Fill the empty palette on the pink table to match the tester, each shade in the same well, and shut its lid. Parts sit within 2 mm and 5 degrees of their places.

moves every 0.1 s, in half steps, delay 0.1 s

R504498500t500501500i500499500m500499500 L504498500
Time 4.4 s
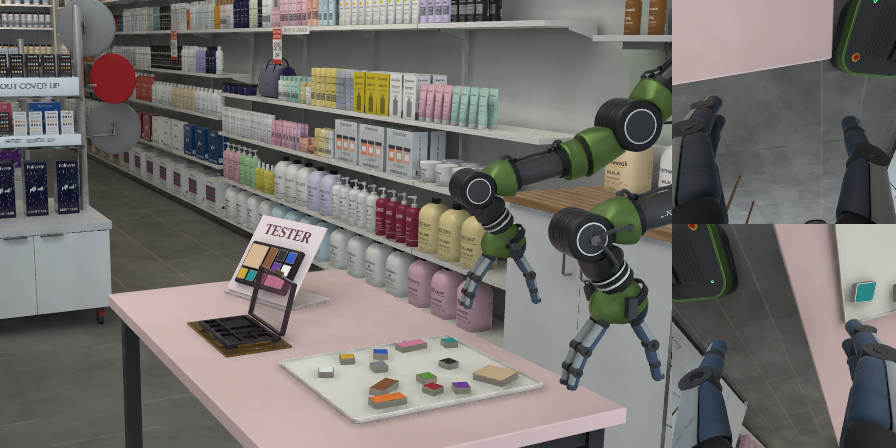C511 R582621701500600500403500477126t500425646i512574647m488574647e644535715 L607621593500600500597500523126t500575645i512426647m488426647e669535607

R504504502500494506500t500509500i500491500m500491500 L494490498500500502500
R506514506498484516500t500512500i500488500m500488500 L480478496498500506500
R514522512498470528500t500511499i500489499m500489499 L458462490498500512500
R528524520498458538500t500510499i500490499m500490499 L442448488496500516500
R544514526502448544500t500511500i500489500m500489500 L430436484496500520500
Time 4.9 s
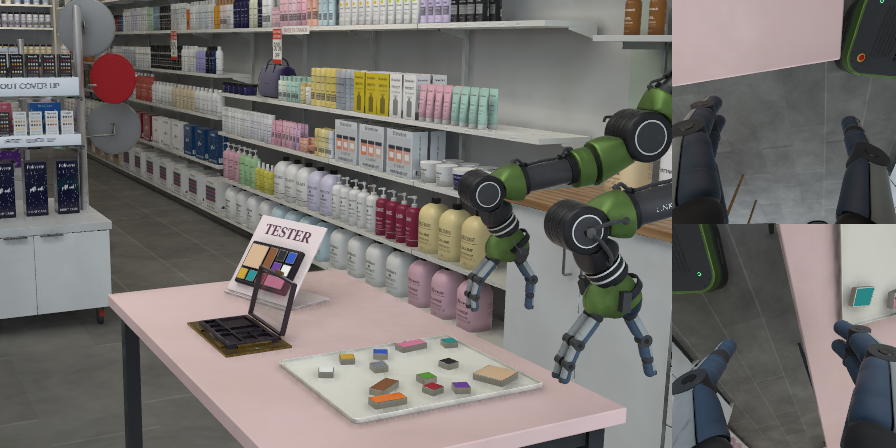C511 R582624701490600499406491467105t500438646i512560647m488560647e650540716 L602618592496600499597504523126t500575645i512426647m488426647e668534607

R562504532504440544500t500512500i500488500m500488500 L422428483496500520500
R578496537508434538500t500512500i500488500m500488500 L420424483496500522500
R594496539512430530500t500501500i500499500m500499500 L420422483494500522500
R604508537514428518500t500510500i500493500m500493500 L424424483494500522500
R608528535516426504500t500505500i500495500m500495500 L430424484494500520500
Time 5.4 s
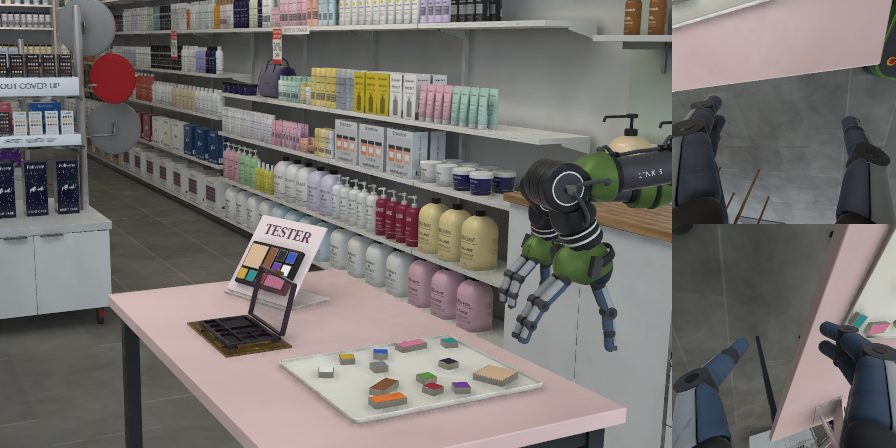C511 R596625708466594491435470430079t500451646i512547647m488547647e683558723 L585603588482598496596519522126t500575645i512426647m488426647e662526606

R608550531516426492500 L440432486496500518500
R606570523516426480500t500509499i500493500m500493500 L454446490498500514500
R604580515514428474500t500501500i500499500m500499500 L472464494498500510500
R602582505512430470500t500498500
R600576495510430470500 L498492500
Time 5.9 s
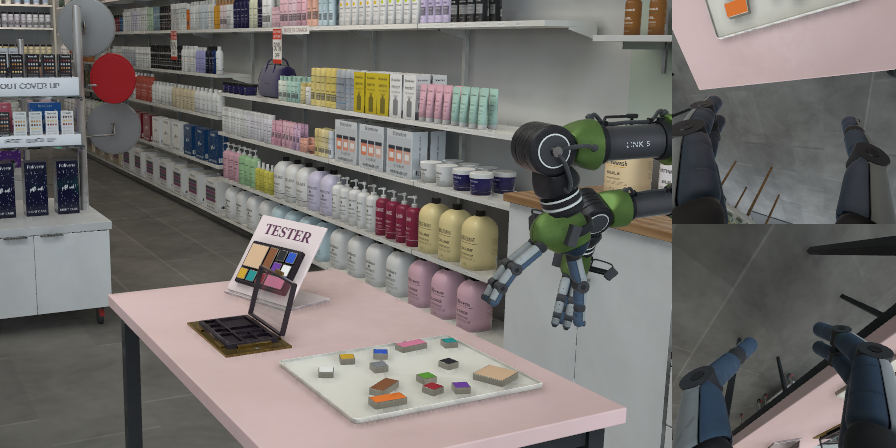C511 R618637713481597486479482404062t500460645i512540647m488540647e705562729 L574592585471596494593529522126t500575645i512426647m488426647e657520605

R596568487510430472500t500498500
R592554477510428474500
R582536467508426478500
R574516454506426484500
R566498444504424488500
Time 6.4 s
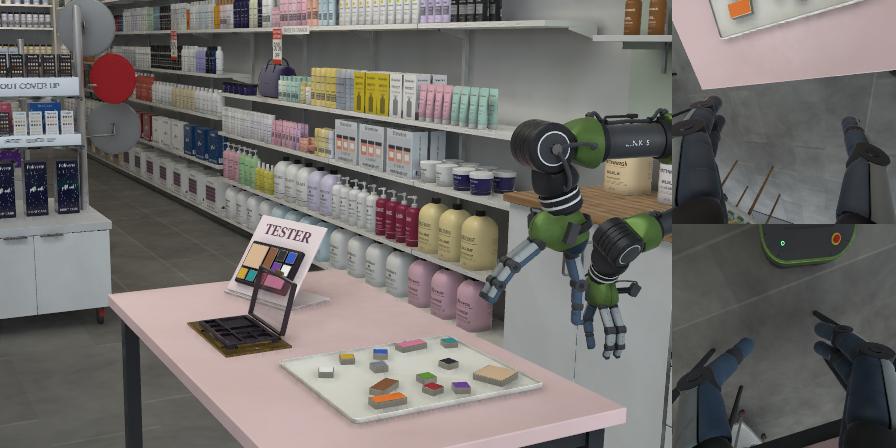C511 R638649709507599491528489405067t500457645i512541647m488541647e712562732 L573591585471595493593530522126t500575645i512426647m488426647e657520605

R560482436504424494500
R558468430502422498500
R557454424500422504500
R557442418498424506500
R561432416496424508500
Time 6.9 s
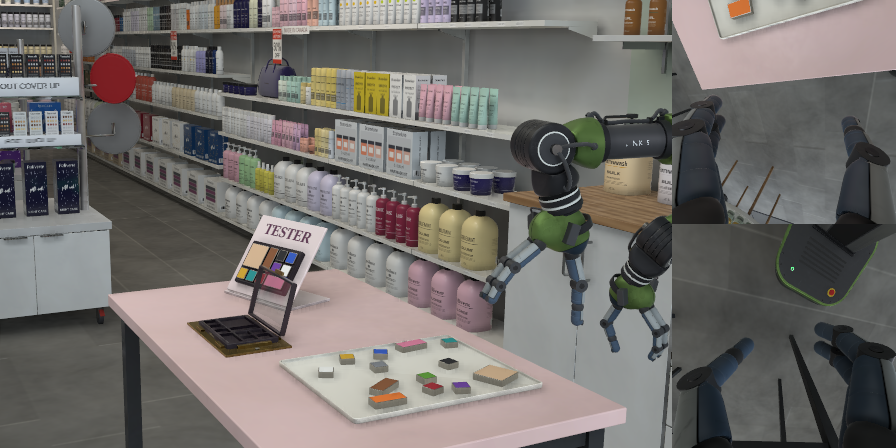C511 R650644695512599500575491434067t500457645i512541647m488541647e718561738 L573591585471595493593530522126t500575645i512426647m488426647e657520605

R565424416496424510500
R571418420494424510500
R573414424492428512500
R566422436492438510500
R556436452494450508500
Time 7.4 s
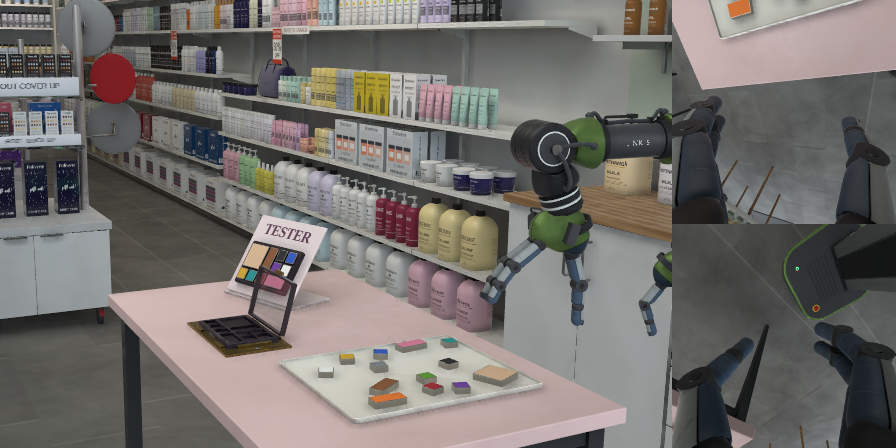C511 R664628679503600502598497483067t500457645i512541647m488541647e719559749 L573591585471595493593530522126t500575645i512426647m488426647e657520605

R540458470496468504500
hold
R510492494498494500500
hold
R502498500
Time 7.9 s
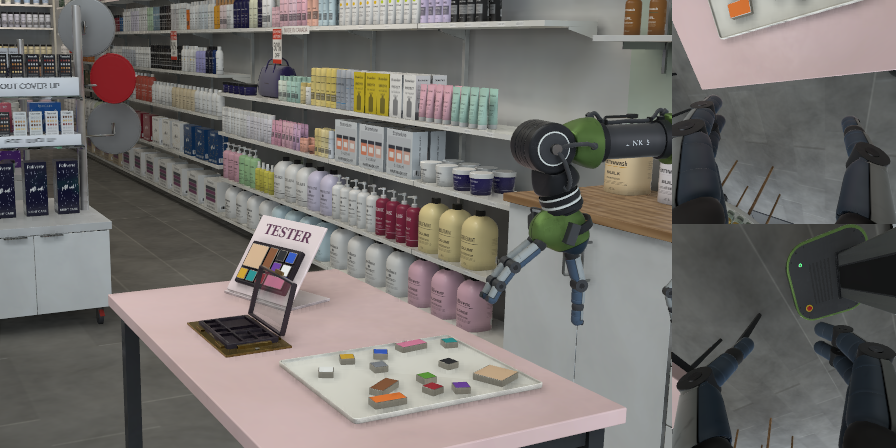C511 R670621673500600500600500502067t500457645i512541647m488541647e717558754 L573591585471595493593530522126t500575645i512426647m488426647e657520605

hold
hold
hold
L506496502
R504498500
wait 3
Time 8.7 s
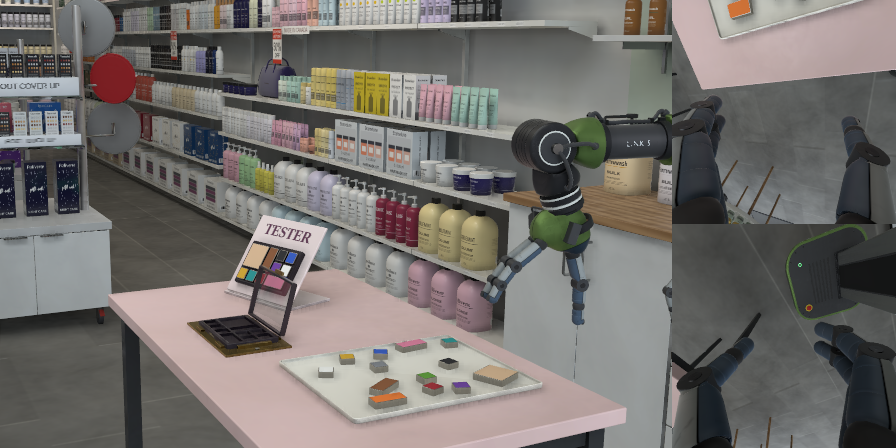C511 R670621673500600500600500502067t500457645i512541647m488541647e717558754 L574591585471595493593530522126t500575645i512426647m488426647e657520605

hold
L504498500 B503497502
B507493505
R500500502 B513488509
B518483513
B524477517
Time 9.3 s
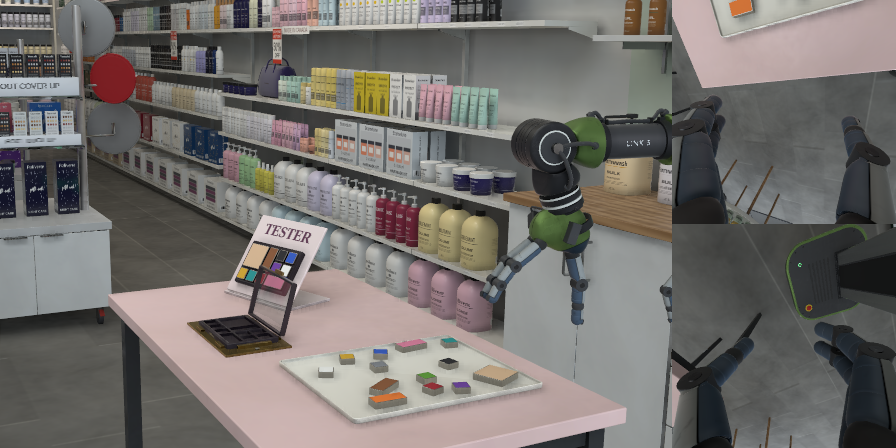C511 R668621674500600500600500503067t500457645i512541647m488541647e713558756 L573591585471595493593530523126t500575645i512426647m488426647e655520606

B529472520
B534468523
B538464526
B542461529
L502498502 B545458532
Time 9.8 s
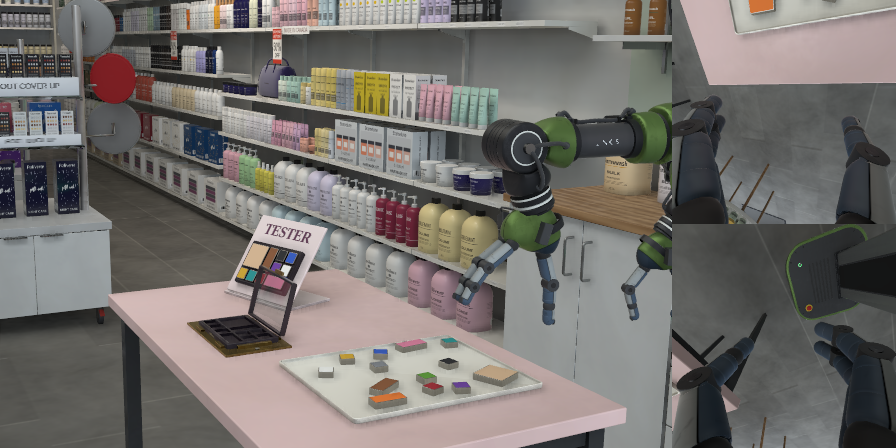C511 R649621679500600500599500510067t500457645i512541647m488541647e690558764 L561591583471595491591530529126t500575645i512426647m488426647e643520610

B549455534
B552452536
B554450537
B555449538
B556448539
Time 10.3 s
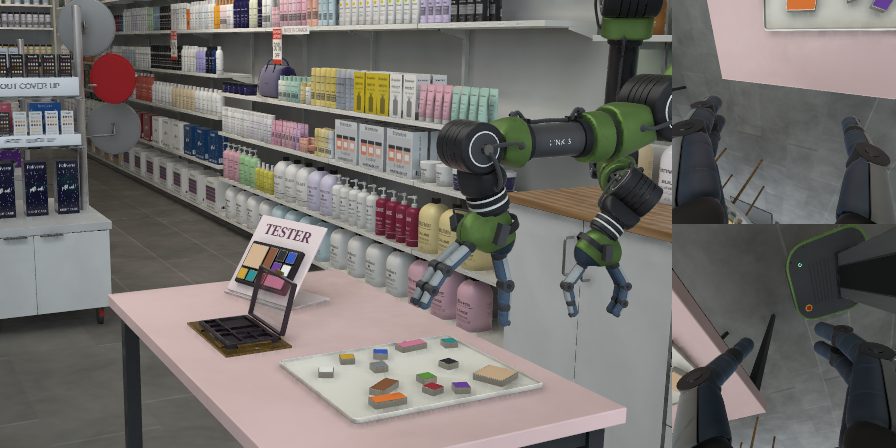C511 R620621684500600500597500522067t500457645i512541647m488541647e650558773 L544591578473595487586530540126t500575645i512426647m488426647e622520615

B557448539
B557448539
B556448539
B555449538
B553451537
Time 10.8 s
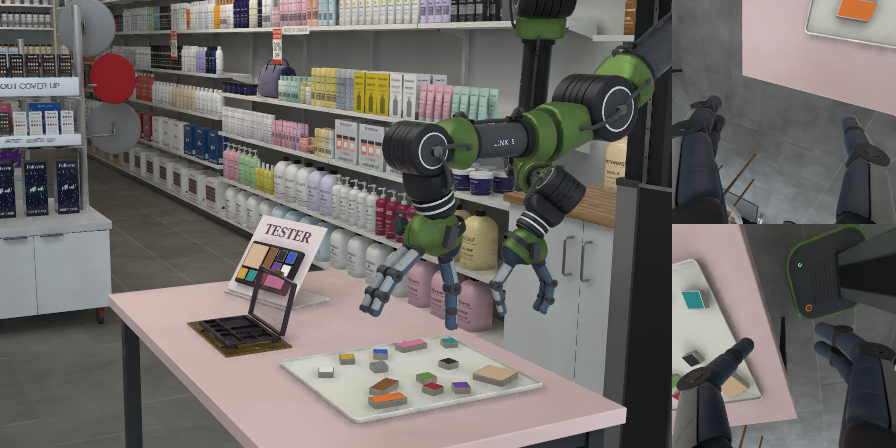C511 R586621686500600500593500536067t500457645i512541647m488541647e603558778 L525591570475595484580530552126t500575645i512426647m488426647e598520617

B550454535
B547456533
B544459530
B540463528
B535467525
